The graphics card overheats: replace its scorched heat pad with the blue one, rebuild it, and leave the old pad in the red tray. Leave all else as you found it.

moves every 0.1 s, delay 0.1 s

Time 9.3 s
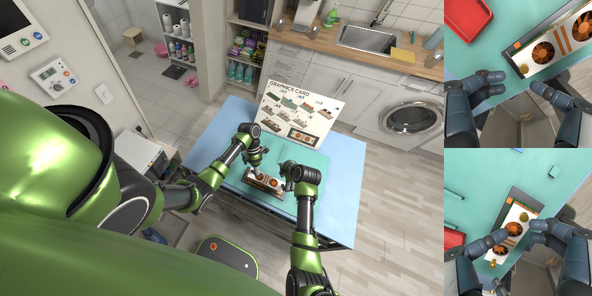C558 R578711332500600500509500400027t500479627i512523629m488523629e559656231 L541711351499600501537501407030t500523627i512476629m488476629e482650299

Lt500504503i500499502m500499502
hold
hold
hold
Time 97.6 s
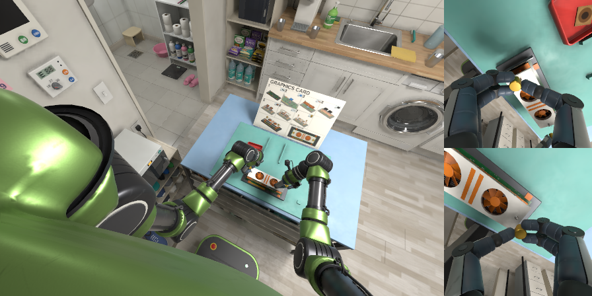C558 R580715328500600500597500525008t500488628i512513630m488512630e568650251 L542715351499600500588501547007t500512628i512487630m488488630e468656279

R498502502500497500500
hold
hold
hold
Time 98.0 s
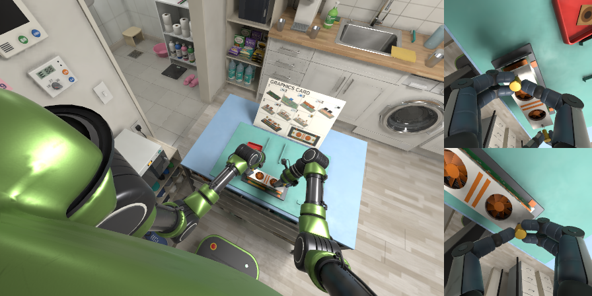C558 R579716329500600500596500529008t500488628i512513630m488512630e568650253 L544716350500600501586500551007t500512628i512487630m488488630e468656279

R499501499 L499501499
R499503498 L499503499
R499504498 L499504499
R499504498 L499504499500499500500
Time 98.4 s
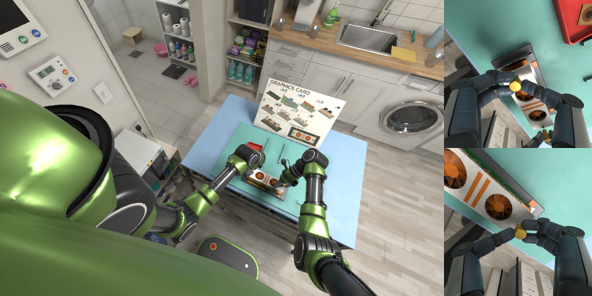C558 R579717329500600500596500529008t500488628i512513630m488512630e568650253 L544717350500600501586500551007t500512628i512487630m488488630e468656279

R500504499 L499504499
R500503499 L500504499
R500502500 L500503499
R500501500500504500500 L500502499500504500500
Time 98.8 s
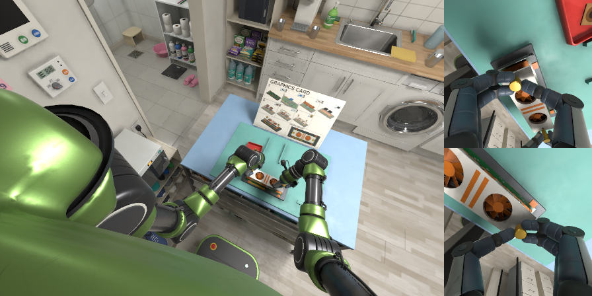C558 R579718329500600500596500529008t500488628i512513630m488512630e568650253 L544719350500600501586500552007t500512628i512487630m488488630e468656279

R499500500500521500500 L499500498500521500500
R500499500501541500500 L498499498500541500500
R500499501501558500500t500506497i500495497m500496498 L498499498500558500500
R500499501501567500500t500505497 L499499498500568500500
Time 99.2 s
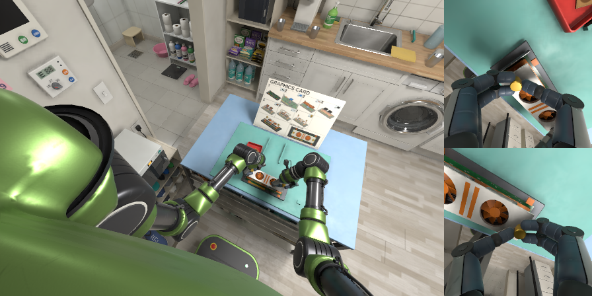C558 R579719329501600500600499491008t500487629i512512630m488511630e567652247 L544719350499600501599501516007t500513629i512488630m488489629e469656282

R500499501500572500500t500507497 L499499498500573499500
R501499501501575500500t500508496i500495497m500495497 L499499498499576499500
R501499500501574500500 L498498498499574499500
R501498500502571500500 L498498499498571500500
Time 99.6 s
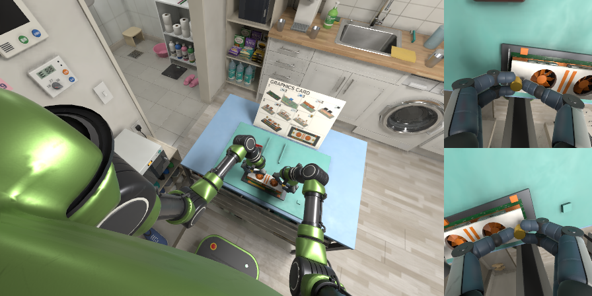C558 R580719330500600498558498418007t500487629i512512630m488511630e562656234 L544719349500600502576501435007t500513629i512488630m488489629e477653292

R501498500502559500500 L498498499498560500500
R500498500502538500500 L499498499498539500500
hold
hold
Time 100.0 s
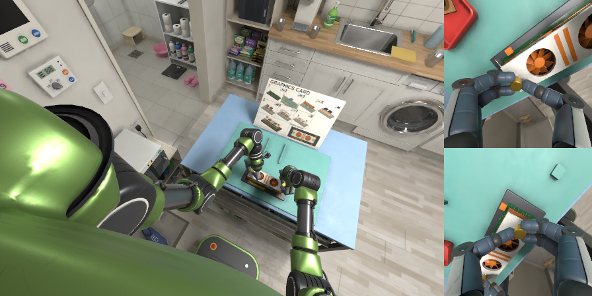C558 R580719330499600500508500400007t500488629i512512630m488511630e559657229 L543719349501600500533500405007t500513629i512488630m488489629e483649299

hold
hold
R500498499500503499500t500506496i500495498m500496498 L500498498500503500500t500494497m500503499
Rt500503498i500498499m500498499 Lt500497499i500502499m500501500
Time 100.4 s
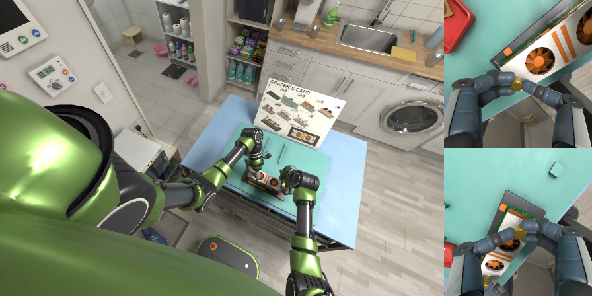C558 R580719330500600500506500400007t500488629i512512630m488511630e559657229 L543719349500600500531500405007t500513629i512488630m488489629e483649300

R500499499500485500500t500499500i500501500m500501500 L501498498501485500500t500501500i500499500m500499500
R499499499500463500500t500498500i500502500m500502500 L501499499501463500500t500502500i500498500m500498500
R499499498500444500500t500497500i500503500m500503500 L501499499500443500500t500503499i500497499m500497499
R499499498500433500500t500497500m500503500 L501499500500433500500t500503499
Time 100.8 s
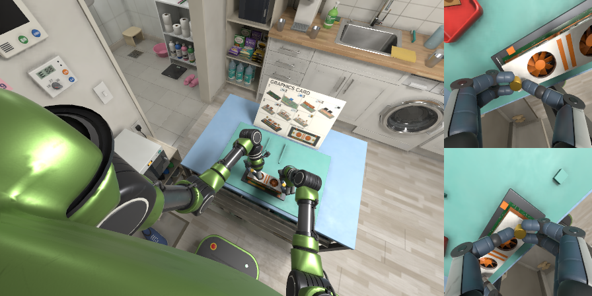C558 R580719330501600499538499407012t500485629i512514630m488513630e561656231 L544719349500600501560501420012t500515629i512486630m488486630e480651296

R499499499500427501500i500502500 L501499500500428500500t500502500i500498500
R498499499500425502500 L501499500500426500500
R498499498500426502500t500499500m500501500 L500499500501427499500
R498498498500429502500m500501500 L500499501501430499500i500501500
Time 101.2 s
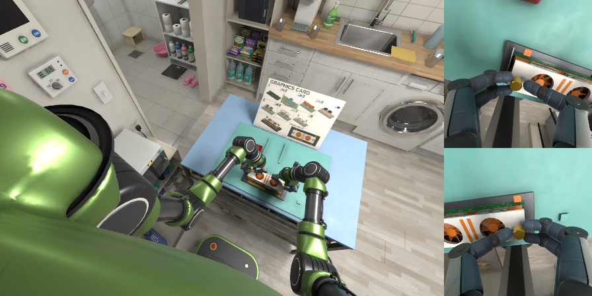C558 R579719330501600500595499469015t500483629i512516630m488515630e566653243 L544719350498600499600502494015t500517629i512484630m488485629e472655285

R499498497499439501500t500505500i500495500m500496500 L500499501502439499500t500496500i500504501m500503501
R499498497499457501500t500505500 L501499500502458499500
R499499498499484501500 L500499499502484499500t500496500i500504501m500504501
R499500499499517500500t500501500i500499500m500499500 L500500498501516499500t500496500i500499500m500498500
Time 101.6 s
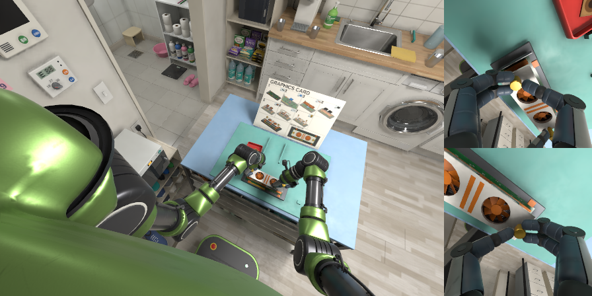C558 R579718329500600501597500524010t500486630i512513631m488513631e568650252 L544718350500600500588500547010t500514629i512486631m488486631e469656280

R500500500499543500500t500504497i500497498m500497498 L500500497500542500500t500498499i500502499m500502499
R500500500500560500500t500507495i500495497m500495497 L500500497500561500500t500495496i500505497m500504497
R500500501500569500500t500509494i500494496m500493496 L500500497500570500500t500492494i500508496m500508497
R500499501500574500500t500508495 L499499497500574499500m500506497
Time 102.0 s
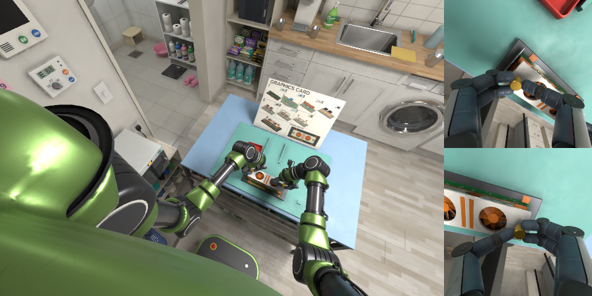C558 R579719329501600499594499465008t500487628i512512630m488512630e566653243 L544719349499600500599501489008t500513628i512487630m488488629e472655285

R501498500501575500500t500508495i500494497 L499499497500575499500t500492495i500507497
R501498500502573500500i500494498 L499498498499573499500m500505498
R501498500502569499500t500508496i500495498m500494498 L499498498499569499500t500493496
R501498500502555500500t500504498i500498499m500497499 L499498498498555500500t500496498i500503499m500502499
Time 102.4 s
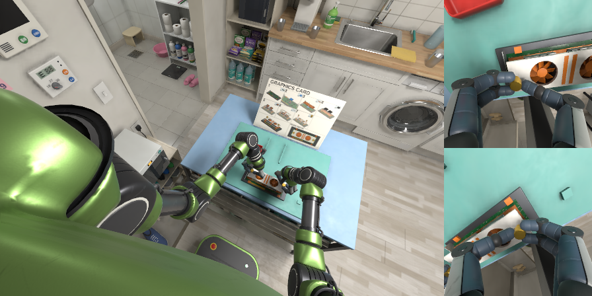C558 R580719330500600498534498406007t500487628i512511630m488512629e561656231 L544719349500600501556501417007t500512628i512487630m488489629e480651296

R501498500502536500500t500499500i500501500m500501500 L499498498499536500500t500501500i500499500m500499500
R500499499502506499500t500498500i500502500m500502500 L500499499499506500500t500502500i500498500m500498500
R499499499501475499500t500497500i500503500m500503500 L501499499500475500500t500503500i500497500m500497500
R498499498500451499500 L501499500500451500500
